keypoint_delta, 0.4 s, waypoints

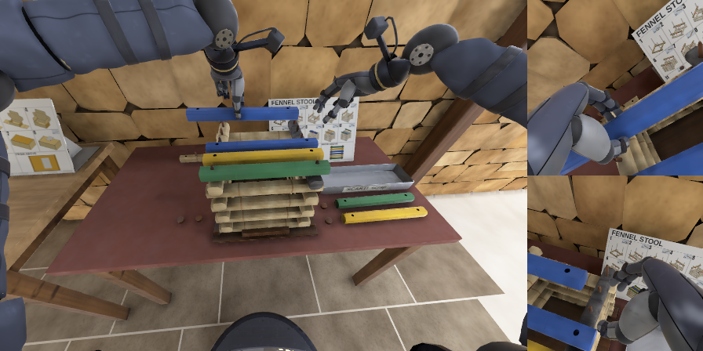R 165 222 469, -53 85 -4, -8 0 100, 53, tips 16 13 124, 24 81 126, 7 81 126, -10 41 61, -21 40 56. L -72 221 478, 0 100 0, 8 0 -100, 29, tips 15 -25 124, 24 -68 125, 6 -68 125, -10 -42 56, -22 -42 51. Base. Head -1 45. Camera 568, 0 71 71, 100 0 0

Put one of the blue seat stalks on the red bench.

R501508460499500518502500481t500514499i499492499m500492499r499500504l500500503 L398498533501500515504499485t502477493i499512497m500511496r500500500l501500500 B500500500
